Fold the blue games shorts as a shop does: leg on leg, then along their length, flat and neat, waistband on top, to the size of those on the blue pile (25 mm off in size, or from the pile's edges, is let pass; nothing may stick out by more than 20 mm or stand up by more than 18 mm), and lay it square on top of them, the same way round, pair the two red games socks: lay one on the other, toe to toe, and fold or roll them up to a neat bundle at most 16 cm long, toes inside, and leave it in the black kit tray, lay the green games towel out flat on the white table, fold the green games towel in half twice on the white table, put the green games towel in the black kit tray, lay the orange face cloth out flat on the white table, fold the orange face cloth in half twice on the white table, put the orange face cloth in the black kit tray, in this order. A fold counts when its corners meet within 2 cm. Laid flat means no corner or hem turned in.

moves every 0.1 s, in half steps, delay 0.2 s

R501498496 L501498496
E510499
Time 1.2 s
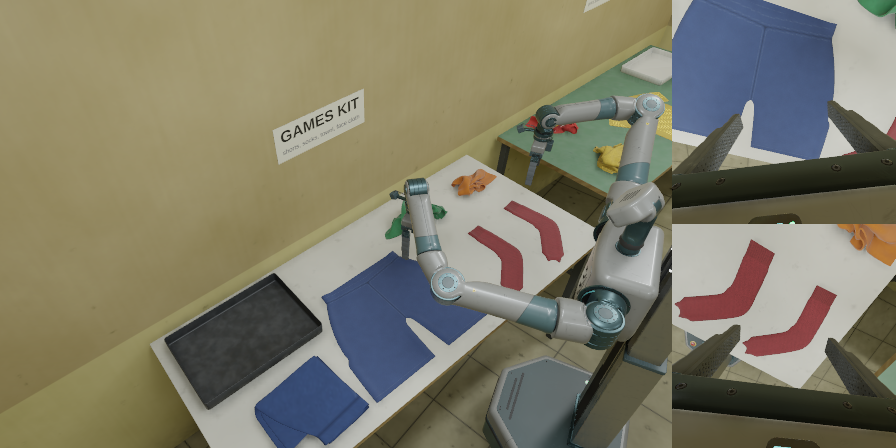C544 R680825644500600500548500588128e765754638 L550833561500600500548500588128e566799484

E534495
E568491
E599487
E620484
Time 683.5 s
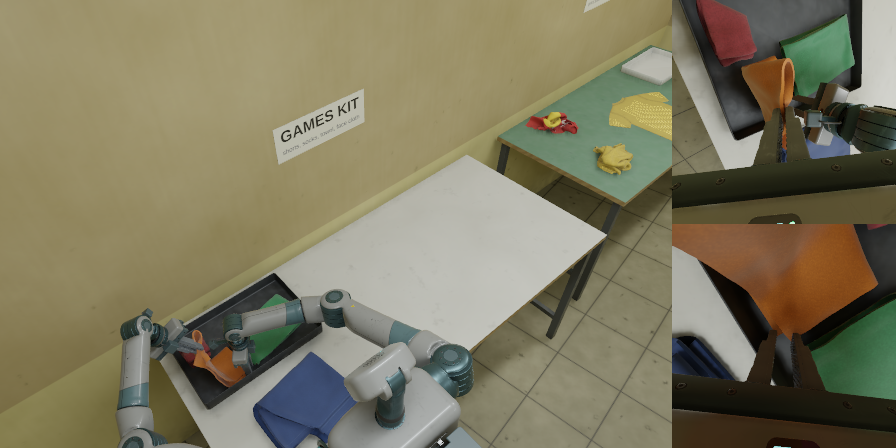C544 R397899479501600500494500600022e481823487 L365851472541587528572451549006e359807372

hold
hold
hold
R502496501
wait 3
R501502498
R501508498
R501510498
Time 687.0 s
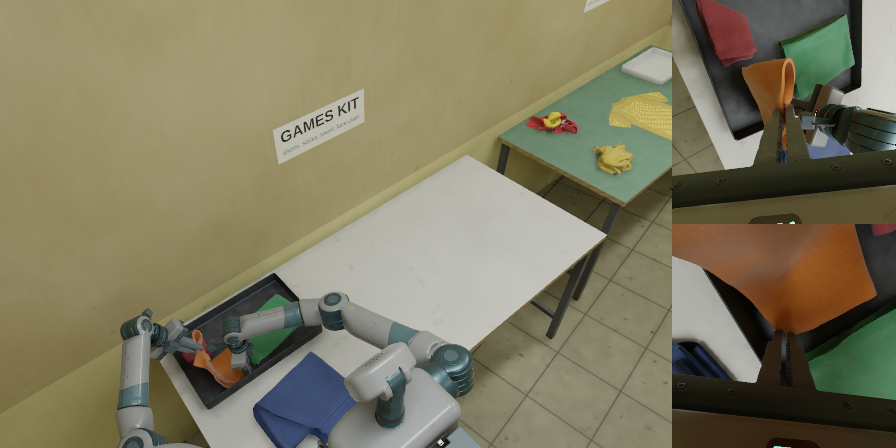C544 R395900477500600500494500600008e480824485 L365851472541587528572451549006e359807372

L501498498501500498500
L498498496
L490500490502500497500
L485502483502500497500
L479502479504500495500
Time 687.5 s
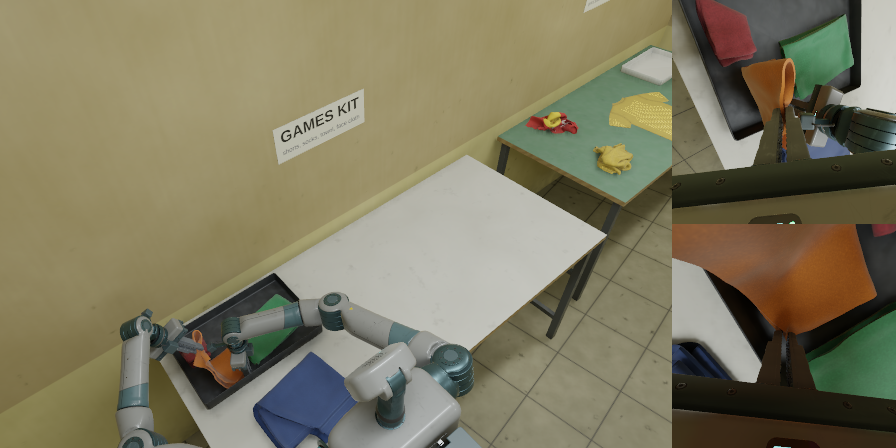C544 R395900477500600500494500600008e480824485 L365851472541587528572450548006e359808372

L474502478504500495500
L473502477504500495500
L473502477504502495500
L475504476504502495500
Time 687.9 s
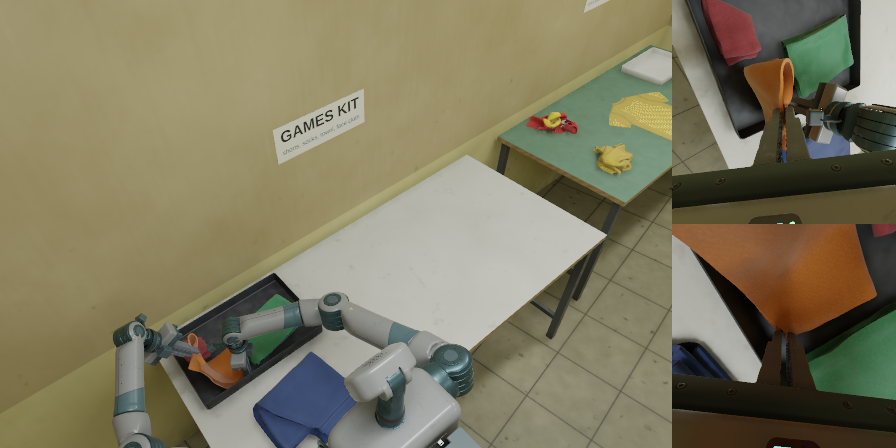C544 R395900477500600500494500600008e480824485 L360852469544585530570447547006e359809368

L479504479504502495500
L484502485
L488500489
L495498494501500498500
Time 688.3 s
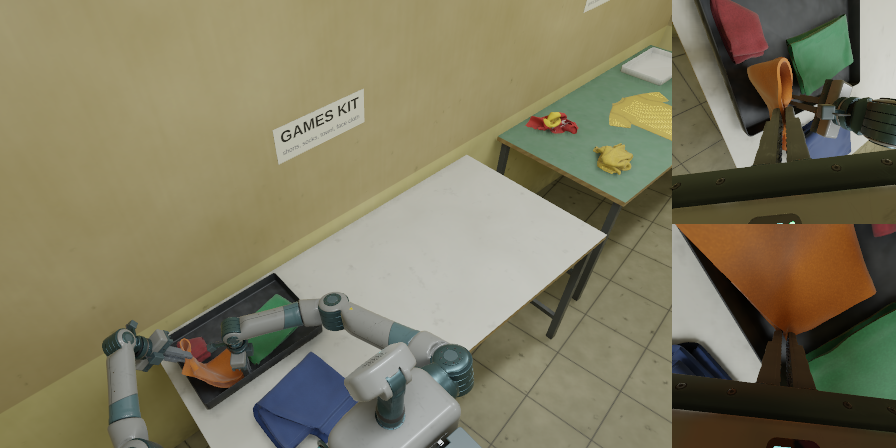C544 R395900477500600500494500600008e480824485 L356853465547583531569444545006e358810367

hold
hold
hold
hold
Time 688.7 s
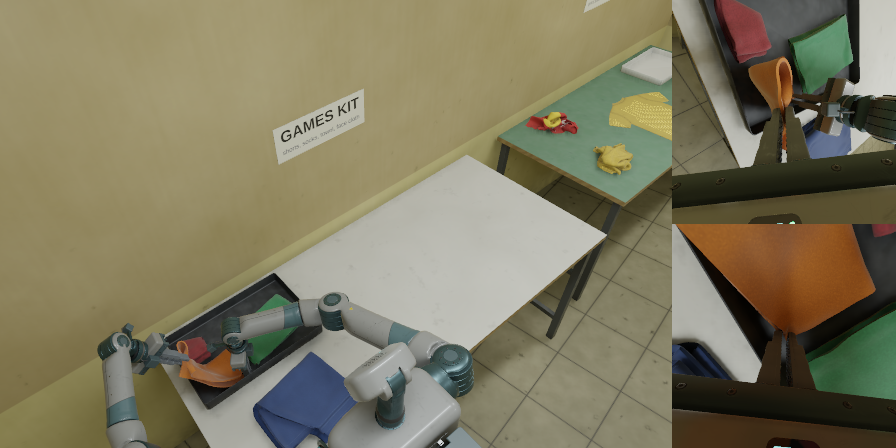C544 R395900477500600500494500600008e480824485 L354853464548582531569443545006e358811366

L502500501499500502500
L500502503498500503500
L498508503495500506500
L496514505493500510500
L494522505492500514500
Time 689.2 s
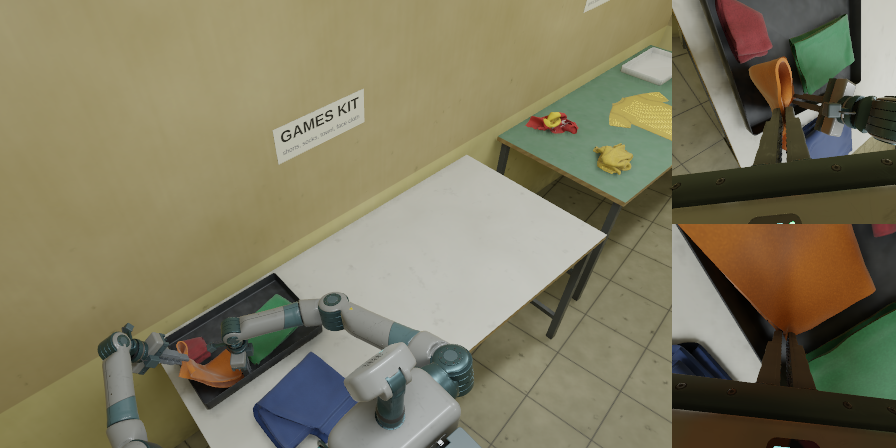C544 R395900477500600500494500600008e480824485 L354854464547583531569444545006e358811367

L494526505489500517500
L495526504488498519500
L496522502488498519500
L499522502488498519500
